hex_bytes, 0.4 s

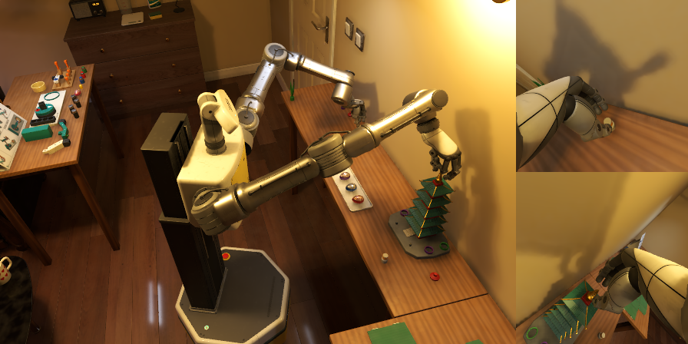R 514 897 925, 5 100 -5, 54 -7 -84, 27, tips 15 29 134, 25 72 135, 7 73 135, -11 44 71. L 399 1155 1560, 19 97 -12, -52 0 -85, 28, tips 15 -29 134, 25 -73 136, 7 -73 136, -11 -43 71. Base. Camera 1995, -5 68 73, 100 8 0

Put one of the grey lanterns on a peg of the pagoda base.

630A12726867894788BB38008008008008008008008008008008008007BF8039258008017E6BA8800800800800800800800800800800800800800800800
